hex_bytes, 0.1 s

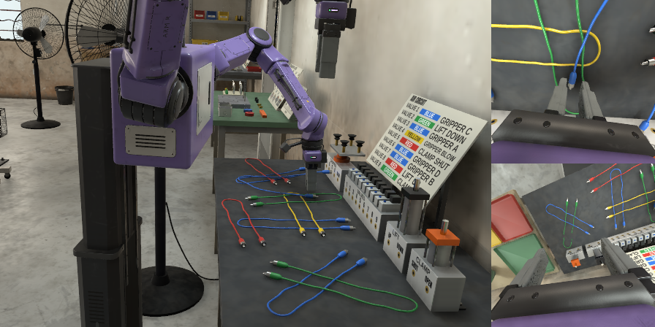R 159 83 906, 0 100 0, 8 0 100, 94. L 236 495 1385, 7 100 0, 2 0 100, 24. Base. Camera 541, 2 30 95, 100 -5 0

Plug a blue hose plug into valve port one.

800800800800800800000800800800800800800BE5800800800
